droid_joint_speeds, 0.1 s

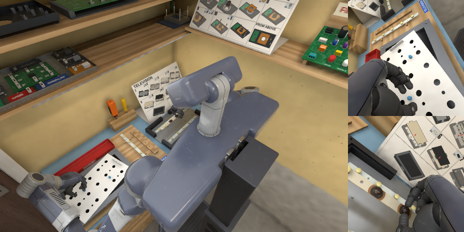R joints 82 73 -111 107 44 -45 39, 457 -311 904, 0 -1 -100, 100 7 0, 6, tips 18 32 107, 18 60 108, 7 45 63, -10 43 56, -22 42 51. L joints 74 56 -62 80 82 -103 -77, 417 389 960, -5 10 -99, -23 97 11, 23, tips 15 -28 125, 24 -66 125, 6 -66 125, -10 -40 66, -21 -39 59. Torso joints 635. Base. Camera -152 334 1828, 49 -49 -72, -72 -70 -1

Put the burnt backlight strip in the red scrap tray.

[-0.04, -0.02, 0.02, 0.04, -0.07, -0.08, 0.07, 1.00, 0.000, 0.000, 0.000, 0.000, 0.000, 0.000, 0.000, 0.000, 0.000, 0.000, 0.000, 0.000, 0.000, 0.000, 0.000, 0.01, 0.01, 0.01, -0.08, 0.01, 0.00, -0.08, 0.76, 0.000, 0.000, 0.000, 0.000, 0.000, 0.000, 0.000, 0.000, 0.000, 0.000, 0.000, 0.000, 0.000, 0.000, 0.000, 0.000, -0.001, 0.067, 0.00]
